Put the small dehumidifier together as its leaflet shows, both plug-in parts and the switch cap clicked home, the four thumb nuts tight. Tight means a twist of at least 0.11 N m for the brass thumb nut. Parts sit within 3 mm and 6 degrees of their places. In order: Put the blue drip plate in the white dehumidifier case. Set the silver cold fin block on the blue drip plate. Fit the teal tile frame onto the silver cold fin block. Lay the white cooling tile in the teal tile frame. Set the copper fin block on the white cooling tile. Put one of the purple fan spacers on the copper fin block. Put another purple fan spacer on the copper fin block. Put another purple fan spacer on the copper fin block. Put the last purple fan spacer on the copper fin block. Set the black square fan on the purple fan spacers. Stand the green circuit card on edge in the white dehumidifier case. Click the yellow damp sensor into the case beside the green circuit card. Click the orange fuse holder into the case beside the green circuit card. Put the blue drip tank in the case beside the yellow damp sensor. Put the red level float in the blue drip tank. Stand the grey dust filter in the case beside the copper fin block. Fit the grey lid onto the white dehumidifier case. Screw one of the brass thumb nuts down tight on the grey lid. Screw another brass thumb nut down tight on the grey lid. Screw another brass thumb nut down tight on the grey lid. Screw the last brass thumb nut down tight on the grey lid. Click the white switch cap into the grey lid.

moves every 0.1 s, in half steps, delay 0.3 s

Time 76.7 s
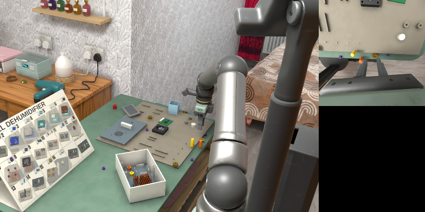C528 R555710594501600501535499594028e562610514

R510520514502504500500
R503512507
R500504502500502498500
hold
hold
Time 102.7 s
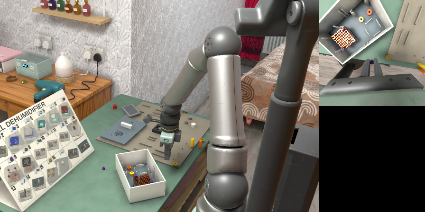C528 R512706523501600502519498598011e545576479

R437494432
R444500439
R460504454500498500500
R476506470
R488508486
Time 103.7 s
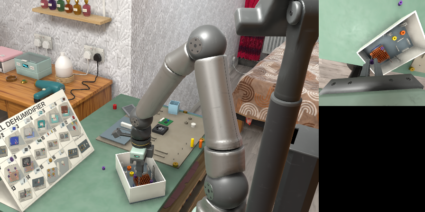C528 R489705498500600502517498599011e532573468

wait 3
R498504502
R498508502
R498512502
R500518500
R500530500
R502538500
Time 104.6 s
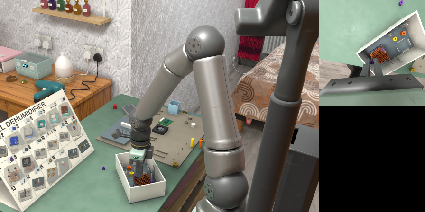C528 R489707498500600502517498599011e532573469

R502534502
R502528502
R502520502
R500512502
hold
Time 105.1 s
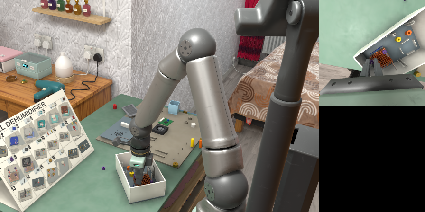C528 R489715498500600502517498599011e527577474

hold
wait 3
R502500500500500500515
R502500500500500500507
hold
hold
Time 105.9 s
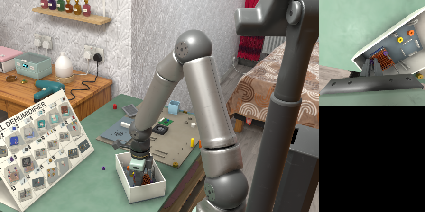C528 R489717498500600501517499599011e525579476

hold
hold
R500482500
R500464500
R500452502
R498448502
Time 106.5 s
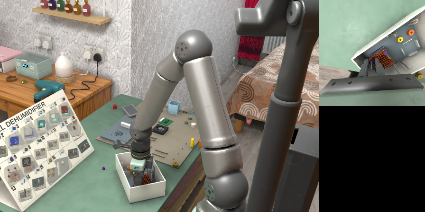C528 R489717498500600501517499599018e525579476

R500456500
R500468498
R500482500
R500490500
R500496500
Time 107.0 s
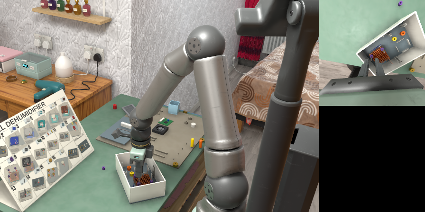C528 R489705498500600502517498599018e532573468

hold
hold
B500499500
B501492500
B501483500
B500473500
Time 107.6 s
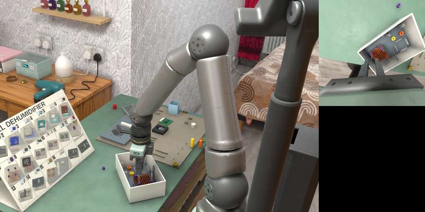C528 R489702498500600501517499599018e534572466

B500464500
B500457500
B500450500
B500445500
B501440499
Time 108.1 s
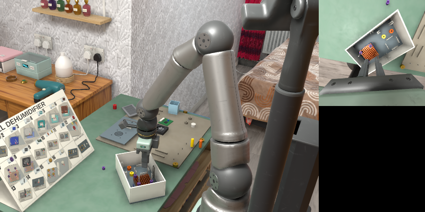C528 R495702510500600502517498599018e539572476

B501436499
B500434500
B500432500
B501432500
B501434500
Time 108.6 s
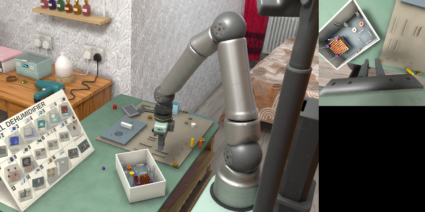C528 R510702540500600501517499599018e553572504

B500436500
B500440500
B501445500
B501451500
B500457499
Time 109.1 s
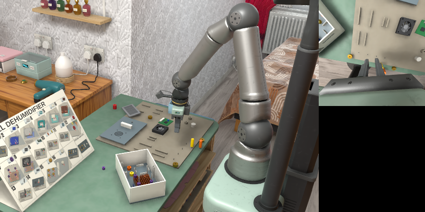C528 R526702573500600501517499599018e569572538

B500465499
B500473500
B500482500
B500491500
hold
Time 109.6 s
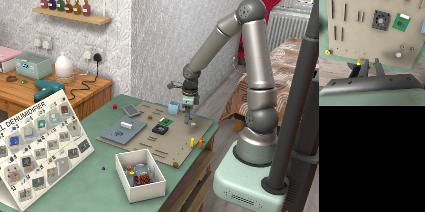C528 R537702595500600501517499599018e581572561

hold
hold
hold
R498498498
R486486488
